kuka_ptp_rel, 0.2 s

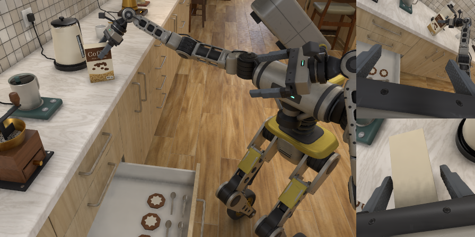R joints 83 74 -37 48 -109 79 -20, 477 -709 649, 68 -17 -71, -25 -97 0, 80. L joints 83 32 -20 122 -88 85 49, 351 51 814, 40 -85 -35, -76 -52 39, 110. Torso joints 287. Camera 904 440 1137, -49 -65 -58, -80 60 1

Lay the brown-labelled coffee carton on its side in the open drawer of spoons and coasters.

R: GRIP(39.8)
